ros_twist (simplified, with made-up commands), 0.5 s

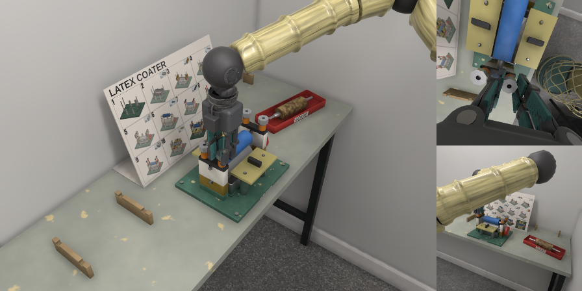R 693 -283 175, 0 0 -100, -96 28 0, 24. Base. Camera 432 397 792, 29 -72 -63, -93 -37 0

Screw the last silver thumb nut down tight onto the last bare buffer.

twist: {linear: {x: 0.000, y: 0.000, z: 0.000}, angular: {x: 0.00, y: 0.00, z: 0.24}}
gripper: {position: 0.039}
cmd_vel: {linear: {x: 0.000, y: 0.000}, angular: {z: 0.000}}
